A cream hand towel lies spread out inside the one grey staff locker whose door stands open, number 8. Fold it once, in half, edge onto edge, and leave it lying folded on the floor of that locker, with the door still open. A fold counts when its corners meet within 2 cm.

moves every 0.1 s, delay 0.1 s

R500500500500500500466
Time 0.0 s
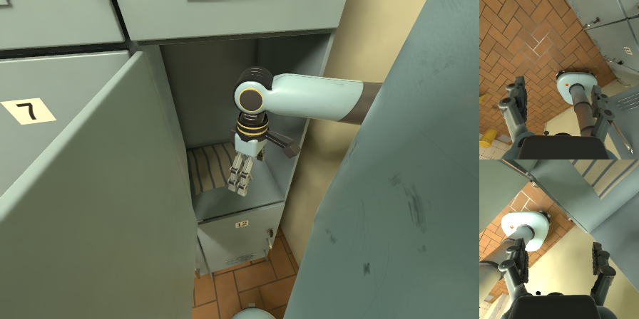C544 R509602333501600501550499586104e586540311 L379596229501600500550500587104e447550190

R496502502502498500500
R489507505506495500500
R482511508510492499500
R479514512513491498500
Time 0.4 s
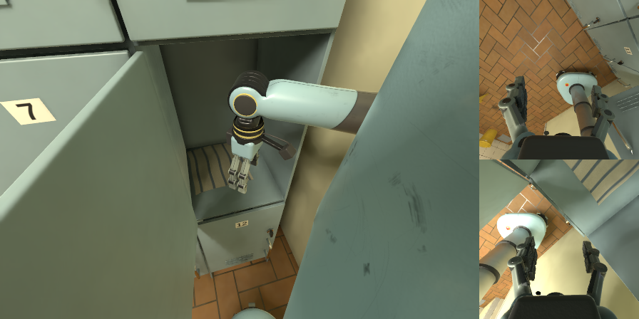C544 R506604334501600506546494589073e583543307 L379596229501600500550500587104e447550190

R478515515514490498500
R479516517515488499500
R480516520516488499500
R482516522516488499500
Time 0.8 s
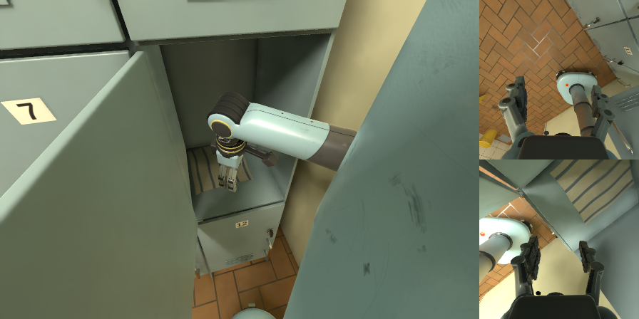C544 R497611341501597526531476592070e570554294 L379596229501600500550500587104e447550190

R483515523516488499500
R485515525516488499500
R488516527515489499500
R490516529515489499500
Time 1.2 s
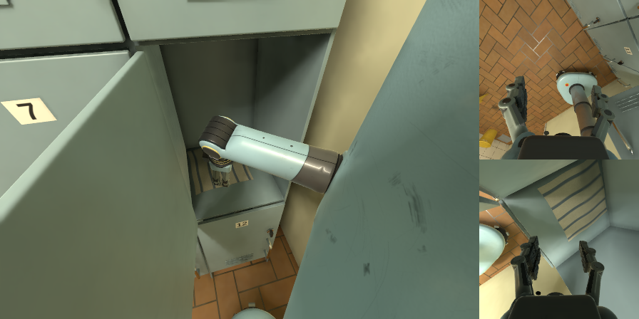C544 R490618351497589546514455588070e562557287 L379596229501600500550500587104e447550190

R491515532515488499500
R493515533515488499500
R495515535516488499500
R497514537516488499500
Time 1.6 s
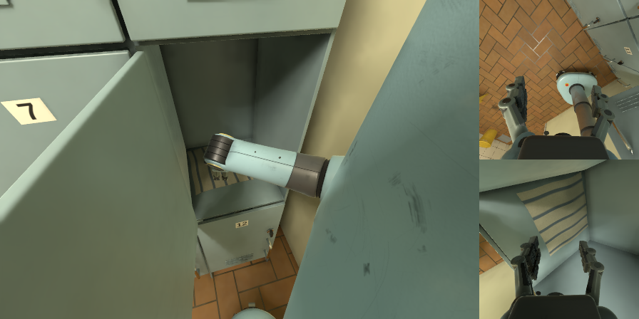C544 R487625365490578562499437578070e558558288 L379596229501600500550500587104e447550190

R500514537515488499500
R501513537513489499500
R502511532511491499500
R502508526509493500500
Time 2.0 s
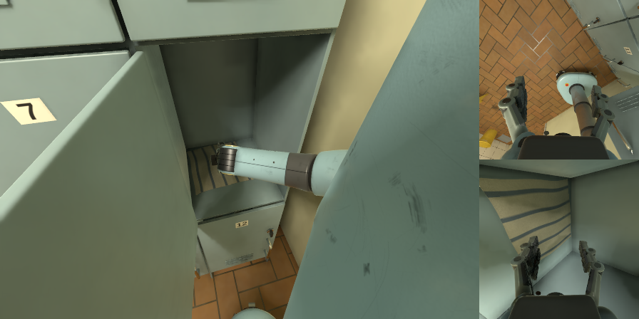C544 R486631381480564574486423562070e555557294 L379596229501600500550500587104e447550190

R502505515506495500500
R502502506
hold
hold
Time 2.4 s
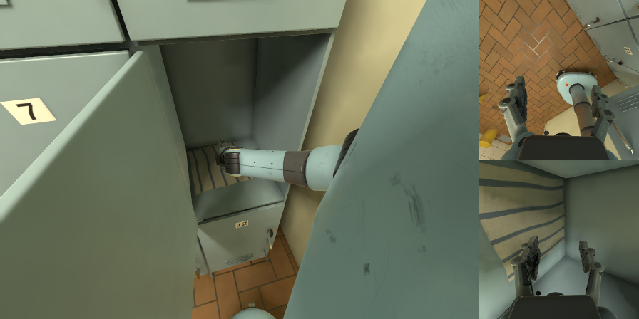C544 R487633386476559577482419556070e552557298 L379596229501600500550500587104e447550190

hold
R500502500 L500502500
R500509500e500509500 L500509500e500509500
R500516500e501518500 L501516499e500518500
R501518500e502521500 L501518499e500521500
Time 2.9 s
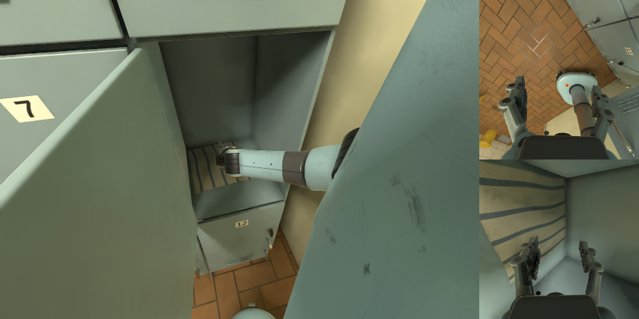C544 R487633386476559577482419556070e551555298 L379597229501600500550500587104e447549190

R500513500e501515500 L500513500e500515500
hold
hold
hold
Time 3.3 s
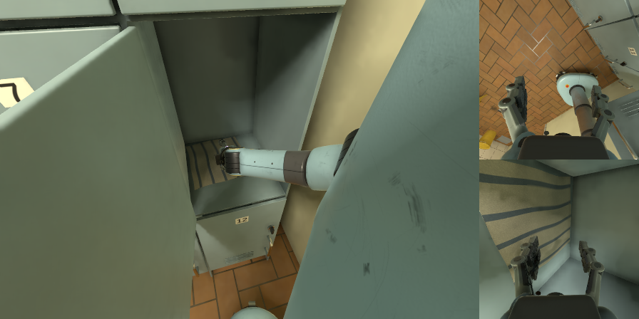C544 R487633386476559577482419556070e552557298 L379596229501600500550500587104e447550190

hold
R500502501
R498510505
R496519508
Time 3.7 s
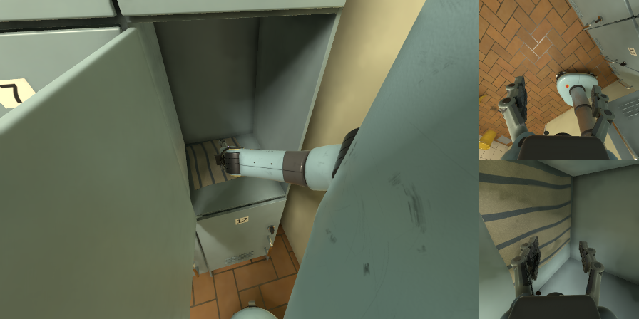C544 R487634387476559577482419556070e552557298 L379596229501600500550500587104e447550190

R496523507
R498521503
R500513499
hold
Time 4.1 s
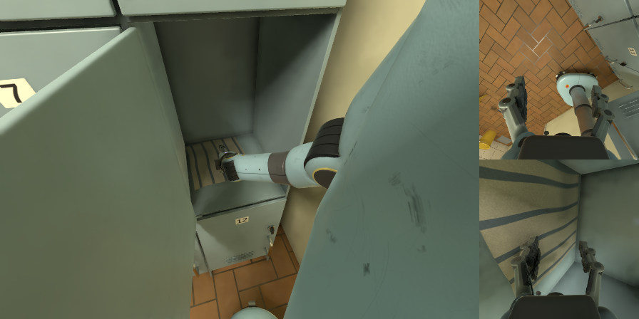C544 R485642389475558577482419556070e542556302 L379596229501600500550500587104e447550190

hold
hold
hold
R500502500
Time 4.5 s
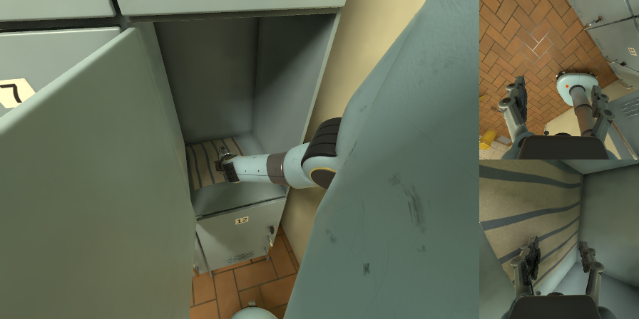C544 R485643389476559577482419556070e541556302 L379596229501600500550500587104e447550190

R500504500
R500500500
hold
hold
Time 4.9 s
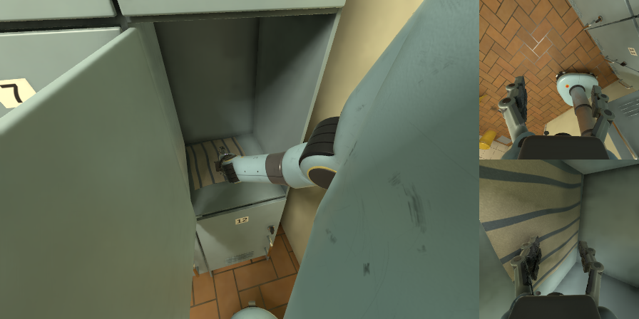C544 R485643389476559577482419556069e540556302 L379596229501600500550500587104e447550190

hold
hold
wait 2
R503500492
R506500482
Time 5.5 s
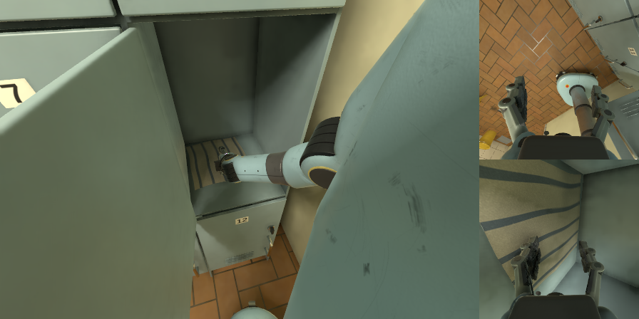C544 R486643388476559577482419556069e541556301 L379596229501600500550500587104e447550190

R509500473500501500500
R510501469
R510501468500502501500
R510501469
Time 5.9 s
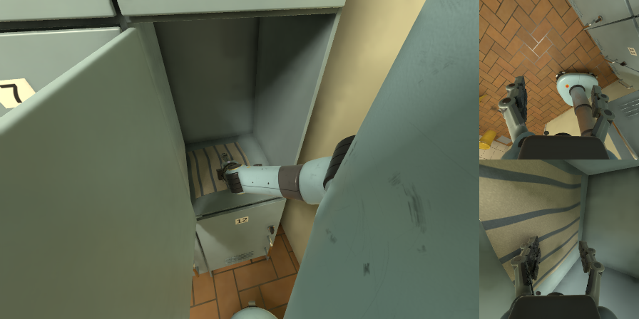C544 R489643378477559577483419556069e547558295 L379596229501600500550500587104e447550190

R510501469500501500500
R510501468500501500500
R511501468500502500500
R510501468
